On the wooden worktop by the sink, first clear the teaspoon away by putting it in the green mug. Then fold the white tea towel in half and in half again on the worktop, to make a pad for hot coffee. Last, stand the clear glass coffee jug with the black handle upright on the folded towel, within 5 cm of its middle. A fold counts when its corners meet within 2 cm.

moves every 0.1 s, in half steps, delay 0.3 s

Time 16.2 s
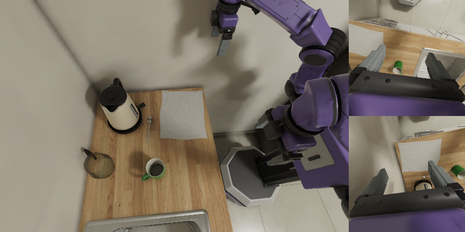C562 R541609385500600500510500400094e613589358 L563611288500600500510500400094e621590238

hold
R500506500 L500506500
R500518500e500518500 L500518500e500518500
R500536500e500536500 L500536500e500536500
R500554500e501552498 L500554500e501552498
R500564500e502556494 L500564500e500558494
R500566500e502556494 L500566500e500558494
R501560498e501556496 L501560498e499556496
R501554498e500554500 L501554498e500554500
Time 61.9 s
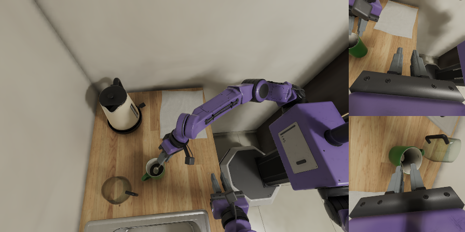C562 R488672290457584467431446452020e581639354 L537651273492557582600500510021e624615214

R506486506
R513472511
R521458518
R531446527501502498500
R537442540502504494520
R544456557503512486500
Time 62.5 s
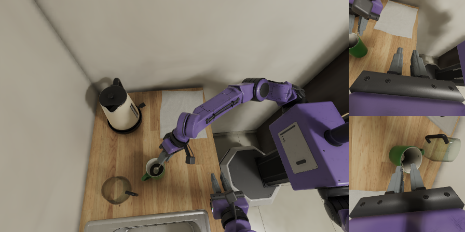C562 R489670291457584467431446452020e582637355 L537651273492557582600500510021e624615214

R548482575506520477500e519466551
R550516595507530467500e515474556
R551544610510536459500e511484556
R551564618513542456500e509490556
R551576618514542458500
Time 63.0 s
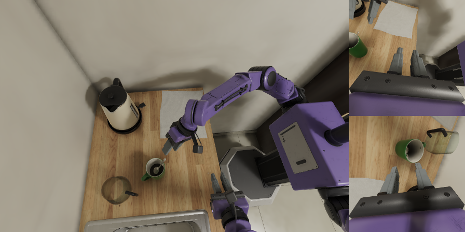C562 R496661299460587470426450455040e586628363 L538651273492557582600500510021e624615214

R548584613515540463500
R547588611513536467500
R544592608514532471500
R543594605513528473500e505506553
R539590596512526477500e503510547
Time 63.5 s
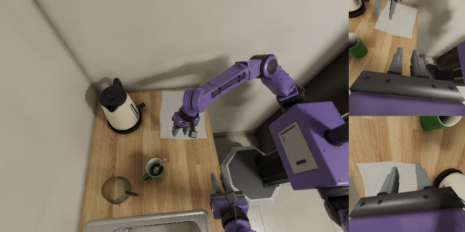C562 R507673322479597486406476475040e589625375 L537651273492557582600500510021e624615214

R537582584511522480500
R528564567510518484500
R520544547506512489500
R513524525
R506512513501504496500
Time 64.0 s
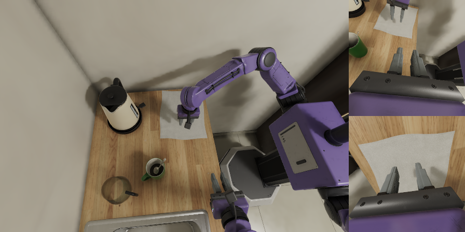C562 R515691343495600497400495494040e590626385 L537651273492557582600500510021e624615214

hold
hold
hold
hold
R500504500
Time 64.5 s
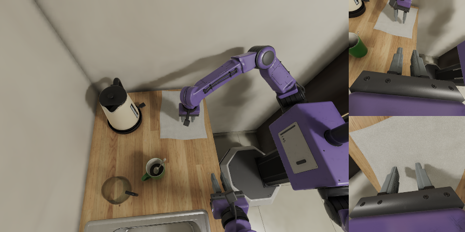C562 R518697349500600500400500500040e590627388 L537651273492557582600500510021e624615214

R498508499
R498512499
R498514499502498501500
R500514500
R500514500
R500514500
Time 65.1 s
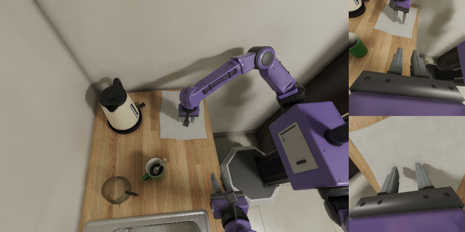C562 R517698349501600500400501500040e590627388 L537651273492557582600500510021e624615214

R498514499
R498512499
R500510500
R500508500
R502506501
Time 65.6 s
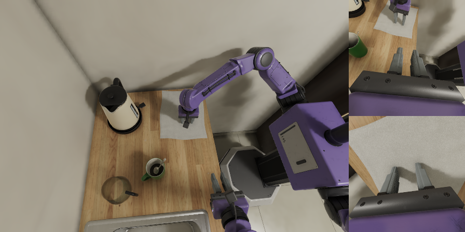C562 R517701349500600500400500499040e589628387 L537651273492557582600500510021e624615214

R500506500
R500506500
R500508500
R500500500
hold
hold
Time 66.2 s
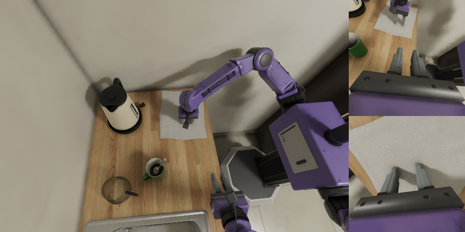C562 R517703349500600500400500499040e589628387 L538651273492557582600500510021e624615214

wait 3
R500502500
R503504499499502502500
R504504493
R508504484
R510504470
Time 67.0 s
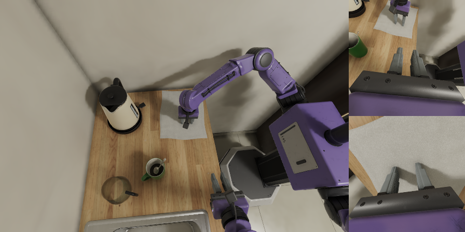C562 R517703349500600500400500499040e589628387 L537651273492557582600500510021e624615214

R515504455
R519504443
R522504436
R522504434e497494472
R522504434
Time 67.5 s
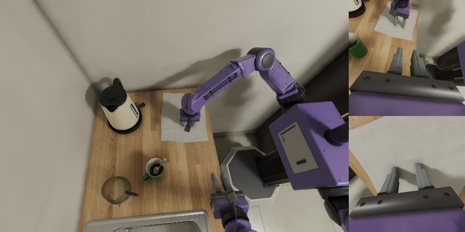C562 R519703344500600500400500500040e589627385 L538651273492557582600500510021e624615214

R522504434
R522504434
R522504436
R521504439
R517504451
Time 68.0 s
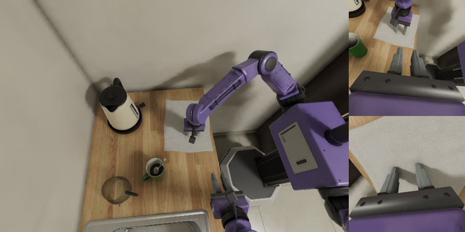C562 R523703331500600500400500500040e589625379 L538651273492557582600500510021e624615214

R513502462 L499502502500500500519
R508496477 L494508511494500500500
R503488492e501500503 L489516526485502499500
R498478512 L479530550473504497500
R494470536 L473544573461506497500
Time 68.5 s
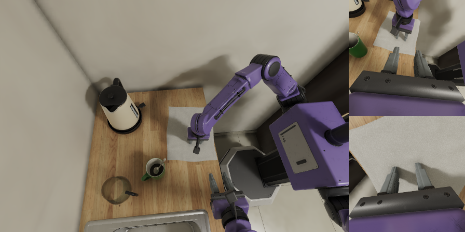C562 R527703320500600500400500500040e589624372 L538651273492557582600500510041e624615214

R490472566 L465558592453508497500
R487482595 L462570601450508498500
R485490613e517500575 L459582602452508499500
R484494623e517506580 L460590600458506499500
R486496624e518508578 L462596595462506500500
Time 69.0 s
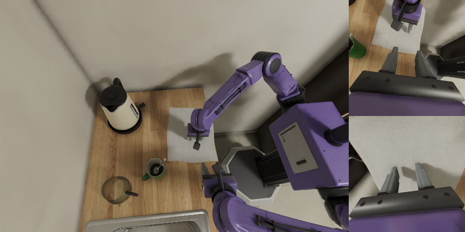C562 R526698326499600500400499500040e591623375 L533659285496574567600500506040e618614226

R486496618e517508569 L466598588468504500500
R489496595 L473596573474504502500
R491498571 L480592559482502502500
R495498540 L487584540
L492572523496500501500
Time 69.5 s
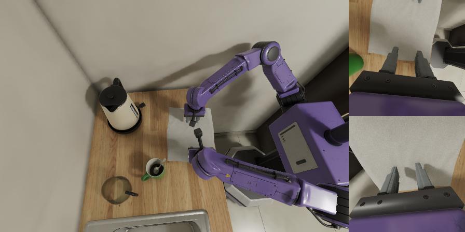C562 R523697350499600500400499500040e594624390 L525678305500590543600499501040e605621251

L496556511
L499540508
hold
L501510503
L500502500
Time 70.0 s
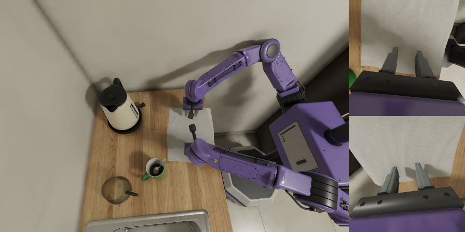C562 R522697357499600500400499500040e596624395 L523693312500593537600500500040e599628260

hold
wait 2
R503508503 L499508502
R504518506498502499500 L498518506500502500500
R506528508 L497528508500504500500
R504532508 L497532508
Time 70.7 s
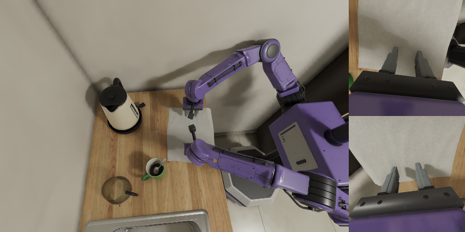C562 R522697357499600500400499500040e596624395 L523695312500593537600500501040e599629261

R503528505501502498500 L498528506
R501520503 L501522503
R501512498 L501512498
R500506494500500500487 L502506494500500500486
R501504492 L501502492
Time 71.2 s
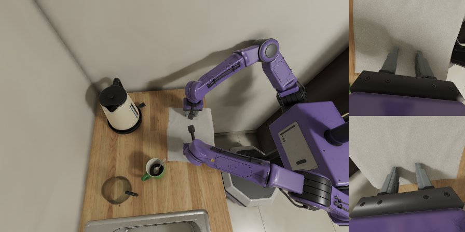C562 R523702359500600499400500501040e595625396 L522700313501593538600500499040e598631261

R499504489500500500490 L499502489500500500490
R499504489500500500490 L498502489500500500490
R499504489500500500490 L499502489500500500491
R501504490500500500492 L499502489500500500492
R501504492500500500492 L499502489500500500495
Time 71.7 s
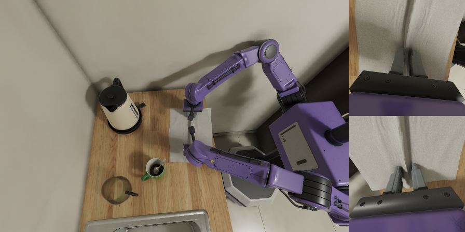C562 R523703358500600500400500501025e595625395 L522701313501593538600500499017e597631261

R499504491e496506501 L499502489
R499504489500500500495 L499502491
R499504489 L499502491
R499502491 L499502491
R498494493499498502500 L498494493501500504500
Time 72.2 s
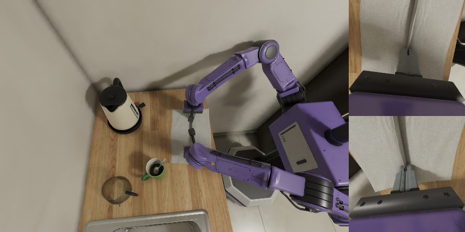C562 R523703356500600500400500501005e594625394 L522701311500593538600500499002e598630260

R497482495500498506500 L497482495501498509500
R496462499499496515500 L496460499504496520500
R496440499499496521500 L498438499506496527500
R493422496497494527500e540472518 L496420494505494535500
R488412485499494529500e538472513 L492412485504494539500
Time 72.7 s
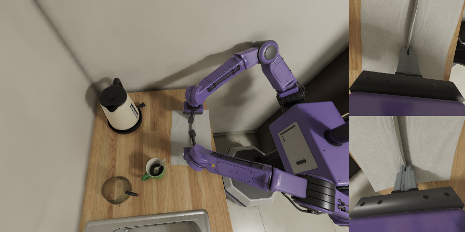C562 R523702354499600500400499501002e594625394 L522701309499592538600502499002e599629259

R479410470499492529500e530474498 L485410470499492540500
R470412452499494527500e516476478 L478414452495492539500
R460428436501494523500e498482457 L471428435494494532500
R456444424501496517500e481490443 L467444423494494525500
R454468419501498511500e469500435 L466466419494496517500
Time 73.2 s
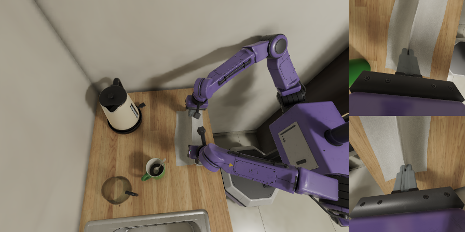C562 R521687352481598498402481497002e602620396 L521686307476588540597525503002e610616256

R453482421500498506500 L466484421
R463494435 L471494435
R474496453 L480498453
R486498474 L490498473499500502500
R493498489499500502500
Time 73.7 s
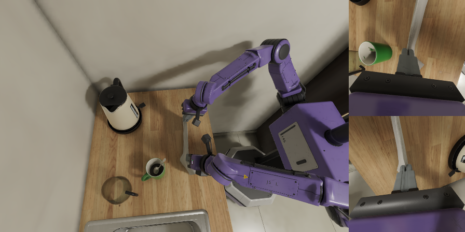C562 R512676338471596498405471494002e598618385 L514675293460584535591541505002e616611251

hold
hold
hold
hold
hold
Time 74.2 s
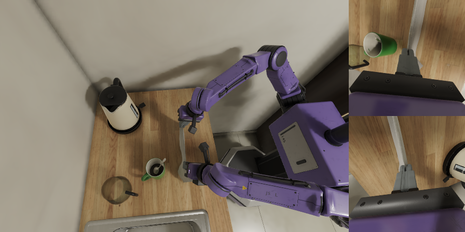C562 R509676332470595498405470494002e595619379 L512675287459584535590542505002e615612248

hold
hold
hold
hold
hold
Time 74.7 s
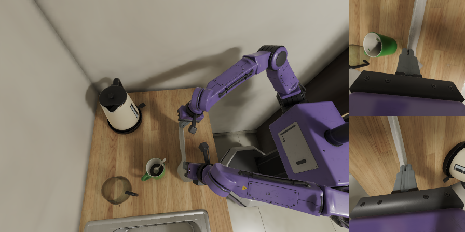C562 R509676332470595498405469494002e595619379 L512675287459584535590542505002e615612248

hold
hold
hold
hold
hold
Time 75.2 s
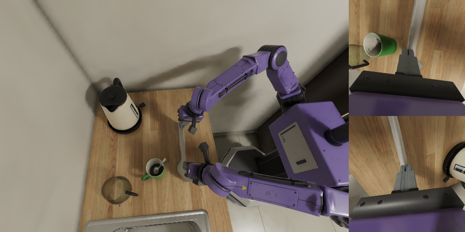C562 R509676332470595498405470494002e595619379 L512675287459584535590542505002e615612248

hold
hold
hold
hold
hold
